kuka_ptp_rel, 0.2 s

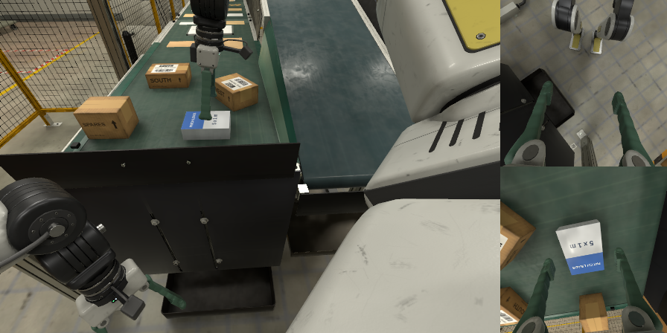R joints -12 146 38 73 -62 40 85, 722 -432 893, 9 11 -99, -67 74 2, 124. L joints 121 0 -98 82 -84 15 172, 457 -5 649, -38 0 -92, 0 100 0, 124. Torso joints 223. Camera 238 -62 1213, 48 -54 -69, -75 -66 0

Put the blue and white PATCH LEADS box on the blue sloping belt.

R: PTP_REL {A1 -2.43, A2 1.22, A3 0.63, A4 -2.40, A5 0.92, A6 0.10, A7 -1.27}
